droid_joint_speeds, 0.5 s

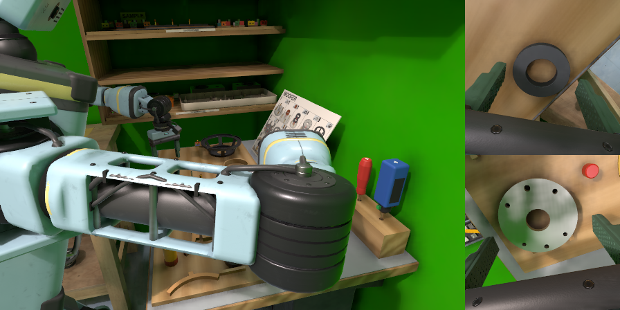R joints 107 58 -99 106 -96 79 -95, 470 -310 68, 0 -1 -100, 59 81 0, 110. L joints 97 57 -90 106 -100 81 -40, 468 299 47, 0 -1 -100, -100 0 0, 82. Torso joints 455. Base. Camera 73 -651 505, 55 72 -42, 79 -62 -3

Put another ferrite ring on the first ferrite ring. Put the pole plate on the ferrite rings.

[-0.05, 0.01, -0.02, -0.02, -0.03, -0.05, 0.03, 0.00, -0.01, 0.00, 0.00, 0.00, -0.01, -0.01, 0.00, 0.25, 0.000, 0.000, 0.000, 0.000]
